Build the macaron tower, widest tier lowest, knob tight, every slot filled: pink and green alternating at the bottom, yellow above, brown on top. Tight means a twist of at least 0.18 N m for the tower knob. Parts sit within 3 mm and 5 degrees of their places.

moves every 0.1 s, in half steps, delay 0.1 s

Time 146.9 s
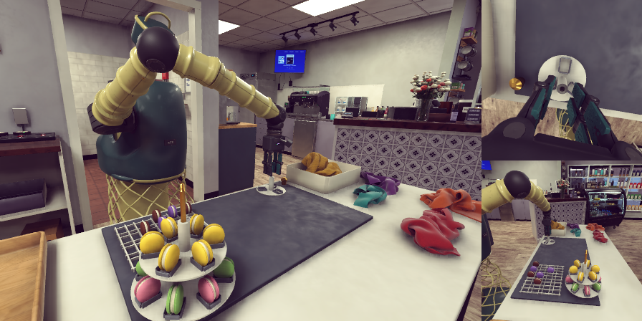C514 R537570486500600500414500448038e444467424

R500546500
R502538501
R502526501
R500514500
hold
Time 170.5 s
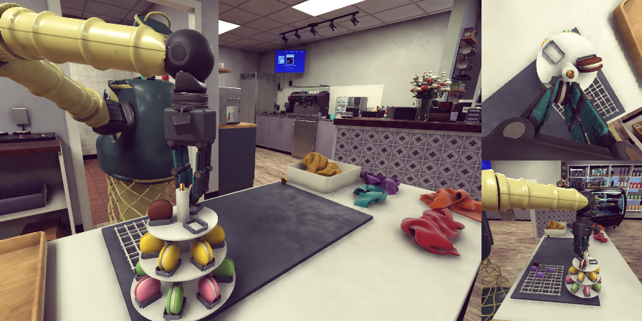C514 R479540355500600500404500527021e363470385

R500520500
R502512501
hold
R500500502
hold
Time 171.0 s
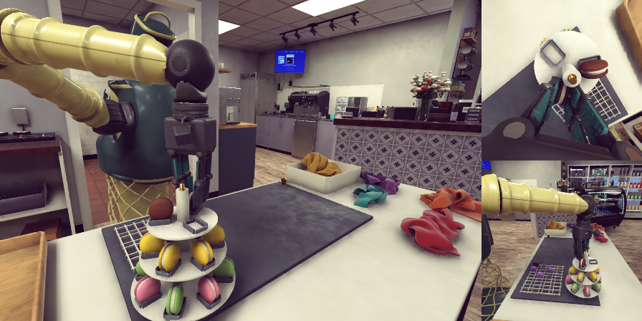C514 R479544355500600500404500527021e363471384

hold
hold
hold
R500500500500500500515
R500498500500500500512
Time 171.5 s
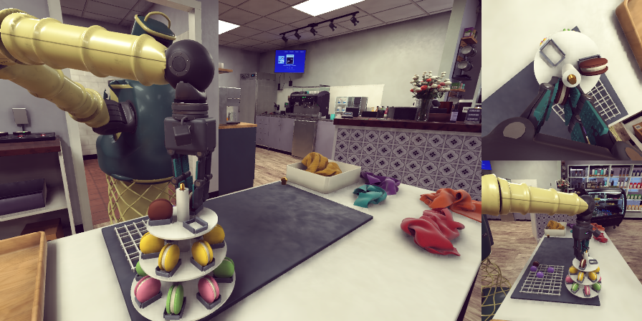C514 R479544355500600500404500527021e363471384

hold
hold
R500496502
R500478500
R499456502
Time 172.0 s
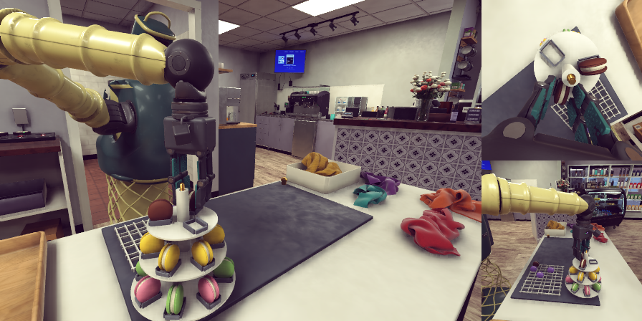C514 R479543355500600500404500527033e363471384

R495436522500490500500
R489430546500480500500
R483454570500474500500
R477492588500472500500e466496502
R475524591500472500500e464510497
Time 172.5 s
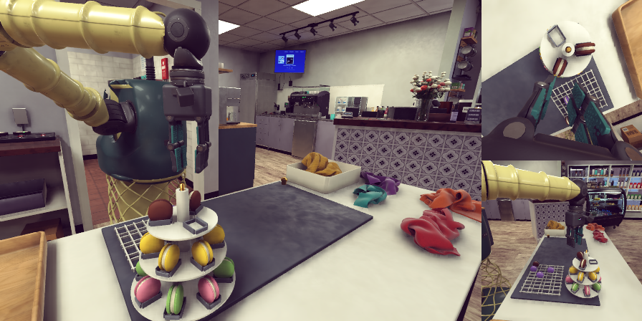C514 R476529367500600500401501512033e358465386

R476542586500472502500
R478550584502470501500
R480556585502470500500
R479562582502472500500
R477568580502472501500
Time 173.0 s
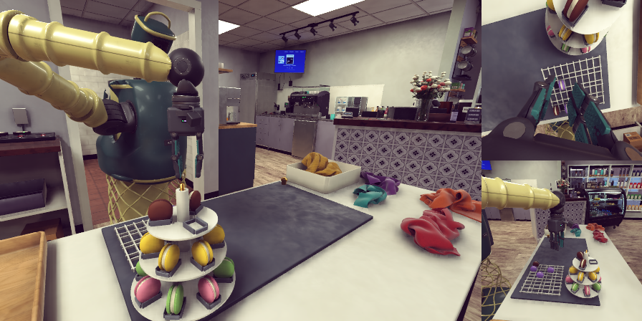C514 R469542390501600499401501484033e350468385

R477568580500470502500
R477564582500470500500e498524490
R477560580502472500500
R476562576502472500500
R480562575502472500500
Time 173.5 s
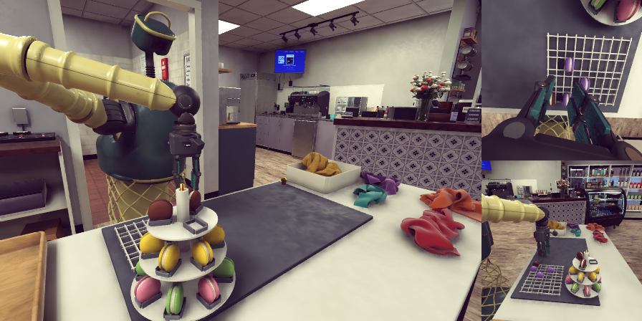C514 R463560412500600499409500458033e349473383

R482560575502472500500
R485548562500478500500
R488534544500484500500
R494518524
R498506509502498501500
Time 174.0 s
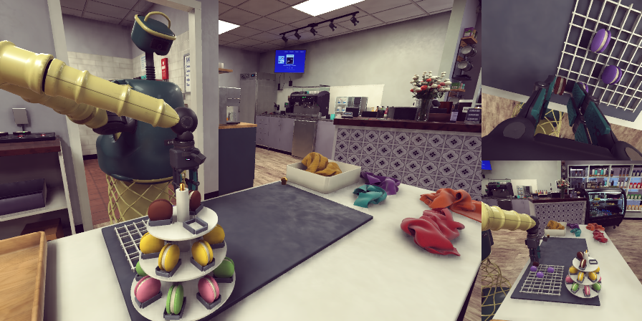C514 R458573428500600499420500440033e354476382

hold
R502498500
hold
hold
R500522502e505516495
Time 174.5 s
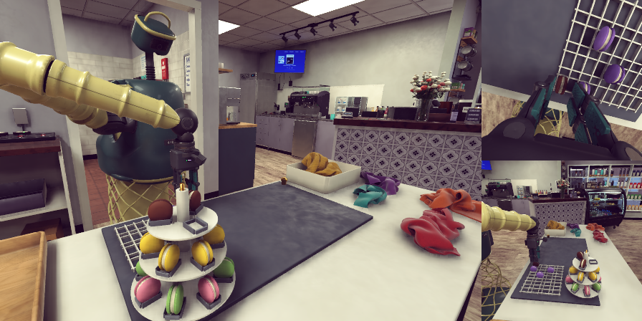C514 R458573428500600500420500440033e354477382

R501544504
R503548503
R502538501
R500520502
hold
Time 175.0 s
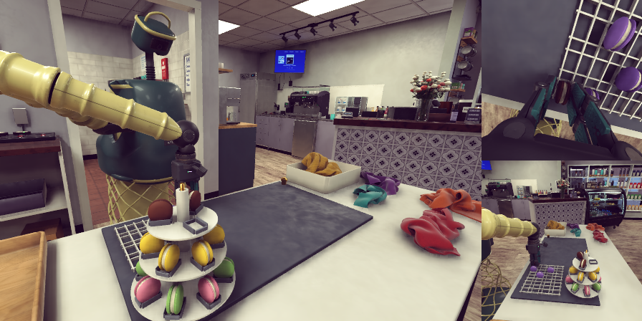C514 R459583428500600500420500440033e358481380

hold
R500500500500500498467
hold
hold
hold
R502496501
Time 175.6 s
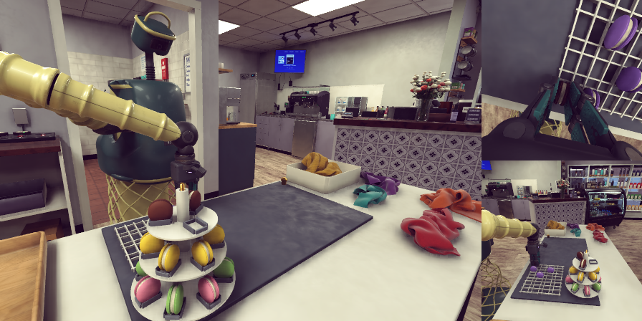C514 R459583428501600500420501440021e357481380

R502476501
R505452495
R517440469500498502500
R534438438
R544444421500496500500e497492503
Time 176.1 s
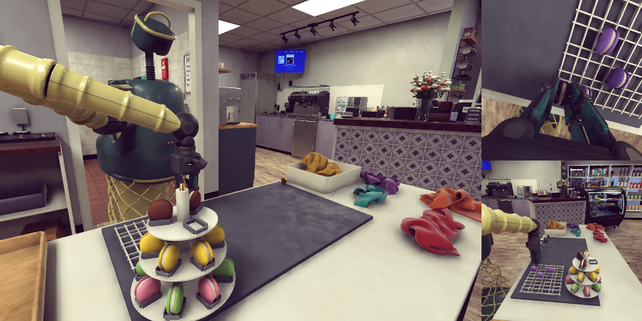C514 R460574425500600500420500439021e355478381

R545448415e500496502
R543450415498498500500e509492502
R545448417498498500500e519490503
R549450418498496500500
R549452418
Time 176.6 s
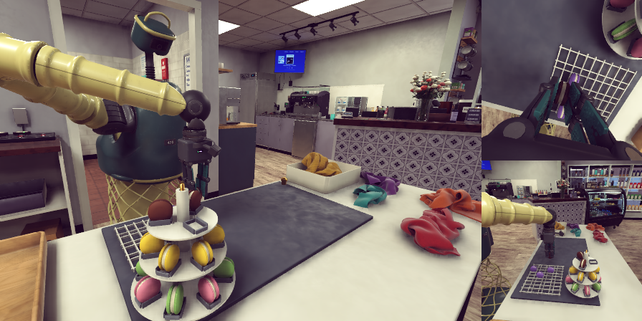C514 R472560402500600501422500437021e357476382

R549452418498496499500
R550450419
R548448420498498500500
R547448418498496500500
R545450415e545500505
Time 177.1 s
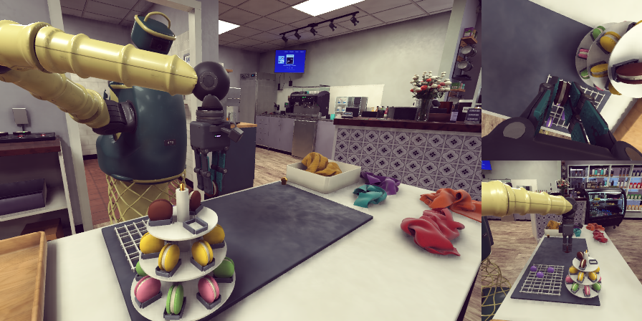C514 R486546380500600501424500435021e367473384

R542456411498496499500
R538468406
R533476401498498499500
R518488399498496500500
R495498404
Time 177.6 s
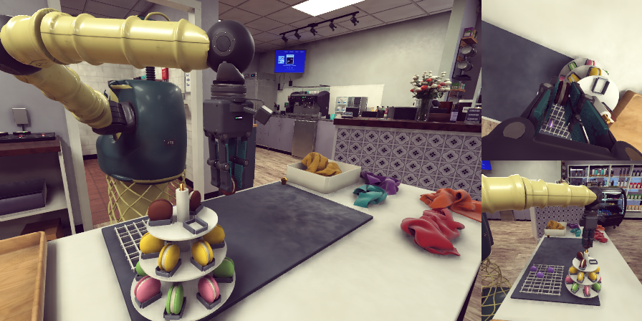C514 R497535354500600501426501433021e381474385

R455504435496498499500
R420510469496498499500
R428518491
R460526498500498500500
R488524501
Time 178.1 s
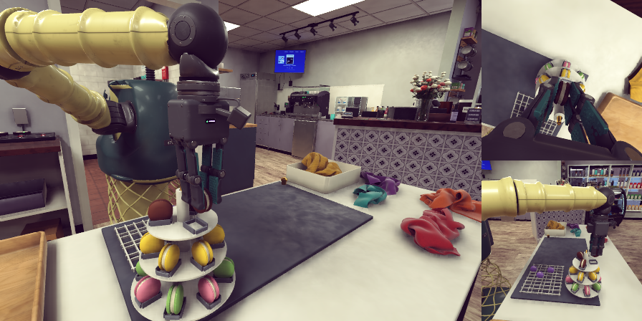C514 R484537339501600499428500431021e372476383

hold
hold
hold
R502504501
R500510502
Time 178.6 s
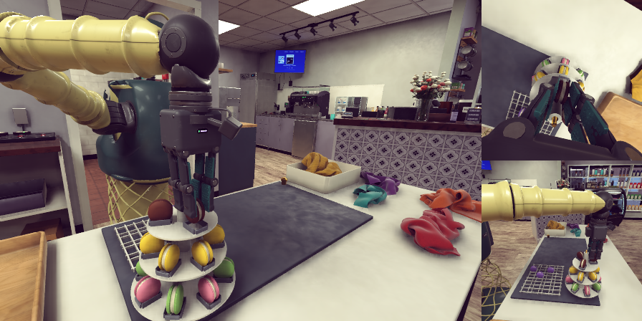C514 R483540339500600500428500430021e370477382

R500514502
R502512500
R502508500
hold
R500502502
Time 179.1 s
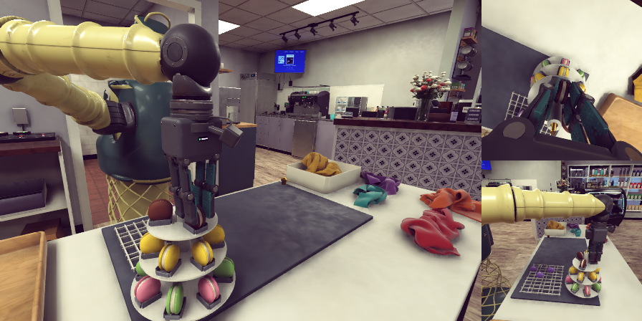C514 R483543339500600500428500430021e371479382

hold
R500502502500500500515
R500502502500500500512
R500500500
hold
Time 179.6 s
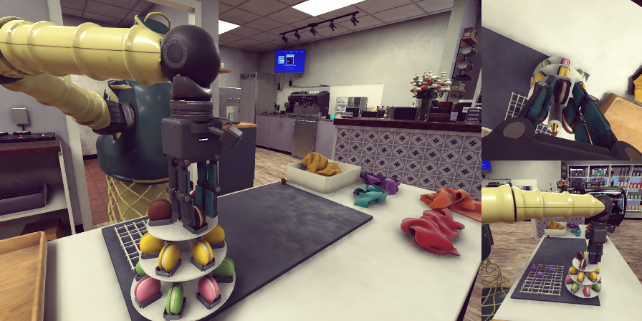C514 R483543339500600500428500430034e371479382

R500494502
R501474504
R503450505
R519428518500498500500
R537420532
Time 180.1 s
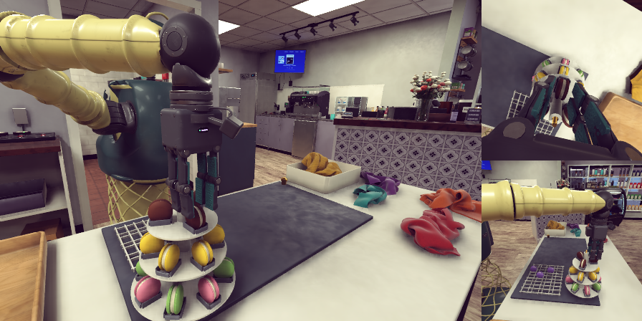C514 R483538339500600500428500430033e371476383

R556436552
R567458570500498500500
R564482581
R556498591500498500500e535492510
R549514597500496500500
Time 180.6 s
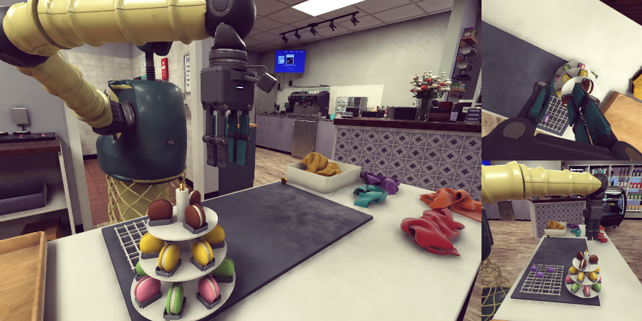C514 R497523354500600500429500429033e381468388

R543526597
R539532597502498500500
R537532598
R537532600502498500500
R538532602
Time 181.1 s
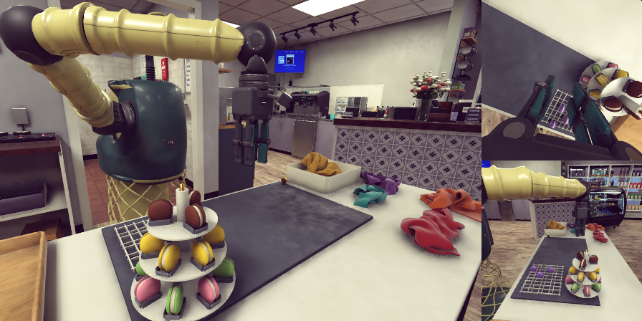C514 R509530381500600500431500428033e389467390

R537532600500498500500
R537528598500498500500
R537530598502498500500
R537534598502498500500
R538536596500498500500e552508518
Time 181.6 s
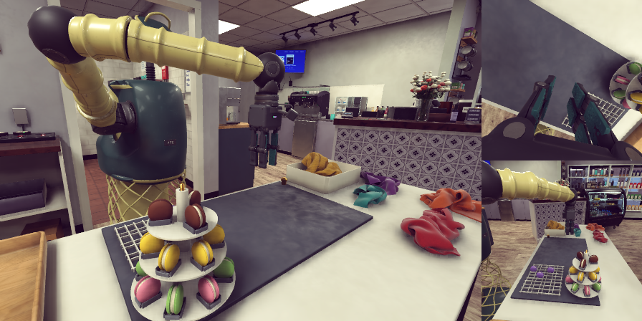C514 R519539408500600500432500426033e401466395

R538536596500496500500
R536536596
R534536597
R534532597501498498500
R536530596
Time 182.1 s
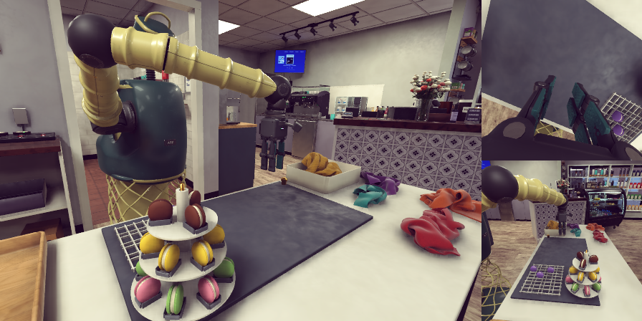C514 R530549435500600499434499425033e417467402

R536530596500498500500
R536532596500498500500
R537532598502498500500
R537532598502498500500
R535534600500498498500
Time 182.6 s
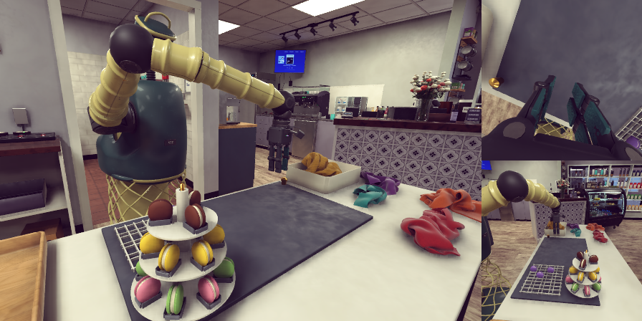C514 R539558462500600500435500424033e434469413

R534536601500496498500
R533534599
R534532595
R536530594500498500500
R534530593
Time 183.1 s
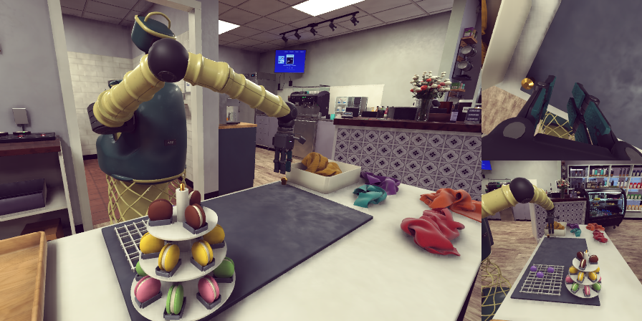C514 R549567489500600500437500422033e452473428

R525524576501498498500
R517518551
R508508525
hold
R500498500500500500500
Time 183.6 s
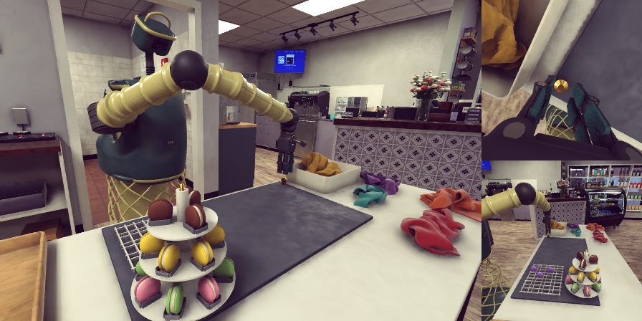C514 R555573506500600500438500422033e462477440

hold
R500502500500500500511
R500516500
R500530500
R498540500
R498544500
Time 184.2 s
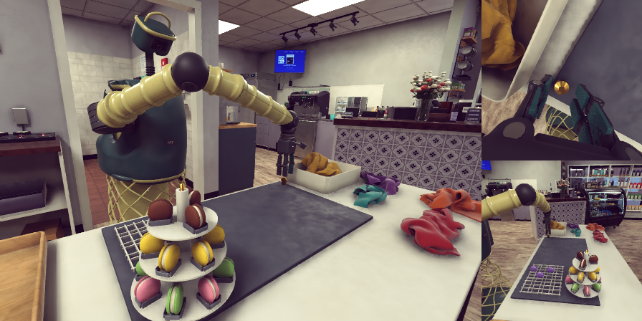C514 R555576506500600500438500422044e463479440

R499536502
R500524502
R500514502
hold
hold
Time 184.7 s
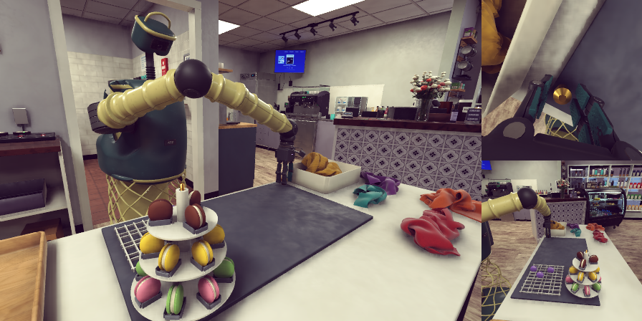C514 R555585507500600500438500422044e465483440

hold
R500498500500500500460
R500498500500500500460
R500500500500500500460
R498500500500500500473
hold
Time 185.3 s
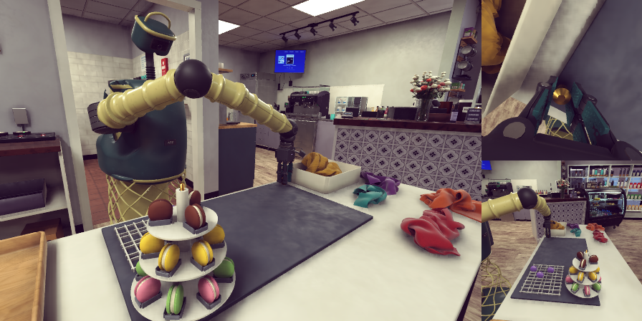C514 R555585507500600500438500422027e465483440

R500500500
R500490500
R500470500
R500456500
R498452500
R498464500
